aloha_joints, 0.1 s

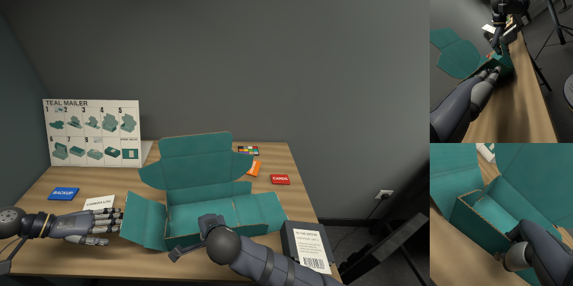R joints 25 15 -65 112 0 -85 53, 412 35 894, 0 1 -100, 96 28 0, 0, tips 15 39 124, 21 51 126, 2 50 124, -13 49 121, -28 49 109. L joints -12 57 3 95 109 -71 -83, 388 355 917, 7 -26 -96, -28 92 -27, 29, tips 56 -104 74, 27 -143 96, 5 -152 103, -18 -145 98, -40 -123 85. Torso joints 800. Base. Camera 135 2 1522, 77 2 -64, 3 -100 0
[-0.212, 0.996, 0.060, 1.659, 1.911, -1.238, -1.449, 0.31, 0.056, -0.104, 0.074, 0.027, -0.143, 0.096, 0.005, -0.152, 0.103, -0.018, -0.145, 0.098, -0.040, -0.123, 0.085, 0.440, 0.265, -1.137, 1.961, 0.008, -1.482, 0.921, 0.00, 0.015, 0.039, 0.124, 0.021, 0.051, 0.126, 0.002, 0.050, 0.124, -0.013, 0.049, 0.121, -0.028, 0.049, 0.109, 0.800, 0.000, 0.000, 0.000]

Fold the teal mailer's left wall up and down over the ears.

[-0.190, 1.012, 0.052, 1.708, 1.905, -1.235, -1.391, 0.32, 0.056, -0.104, 0.074, 0.027, -0.144, 0.096, 0.005, -0.155, 0.100, -0.018, -0.145, 0.098, -0.040, -0.122, 0.086, 0.437, 0.264, -1.140, 1.954, 0.006, -1.479, 0.924, 0.00, 0.019, 0.079, 0.101, 0.019, 0.026, 0.112, 0.005, 0.040, 0.119, -0.011, 0.042, 0.118, -0.028, 0.049, 0.109, 0.800, 0.000, 0.000, 0.000]
